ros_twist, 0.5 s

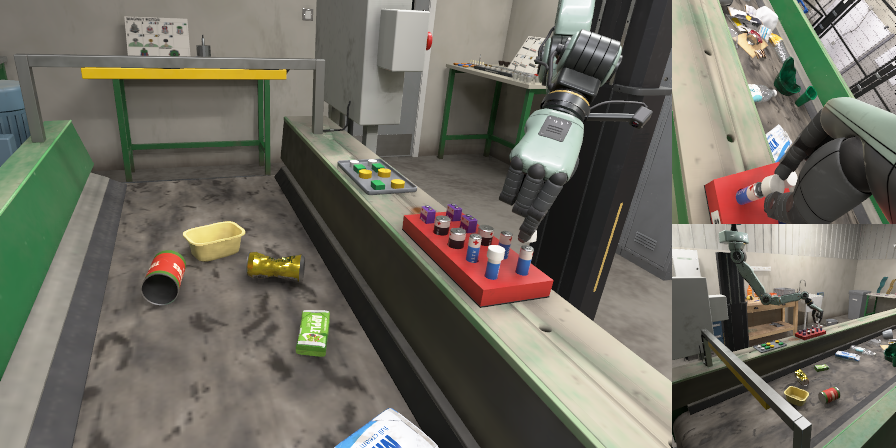R 524 526 305, 12 -8 -99, 75 66 4, 8, tips 19 35 149, 21 71 150, 8 54 76, -13 52 67. Base. Camera 997 1055 590, -29 -86 -41, -95 30 5

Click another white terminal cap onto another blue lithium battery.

twist: {linear: {x: -0.001, y: 0.003, z: -0.016}, angular: {x: 0.00, y: 0.00, z: 0.00}}
gripper: {position: 0.000}
thumb: {thumb_x: 0.000, thumb_y: -0.003, thumb_z: 0.002}
index: {index_x: 0.000, index_y: 0.004, index_z: 0.002}
middle: {middle_x: 0.000, middle_y: 0.000, middle_z: 0.000}
ring: {ring_x: 0.000, ring_y: 0.000, ring_z: 0.000}
cmd_vel: {linear: {x: 0.000, y: 0.000}, angular: {z: 0.000}}
